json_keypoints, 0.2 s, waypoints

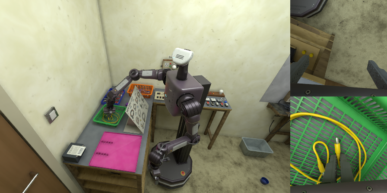R 653 -268 826, 25 -1 -97, 95 19 24, 6. L 324 369 840, 0 0 -100, 0 100 0, 110. Base. Camera 469 775 1818, -16 -79 -59, -98 19 0
{"right": {"points": [623.0, -267.0, 941.9, 640.3, -270.7, 822.6, 665.0, -265.8, 828.8]}, "left": {"points": [323.8, 369.3, 960.3, 323.6, 434.2, 840.3, 323.6, 304.2, 840.4]}, "base": [0.0, 0.0, 0.000]}

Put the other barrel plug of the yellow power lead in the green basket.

{"right": {"points": [622.9, -267.1, 942.0, 635.6, -271.8, 821.4, 669.8, -265.2, 830.1]}, "left": {"points": [323.7, 369.2, 960.4, 323.4, 434.1, 840.4, 323.5, 304.1, 840.4]}, "base": [0.1, 0.0, 0.000]}
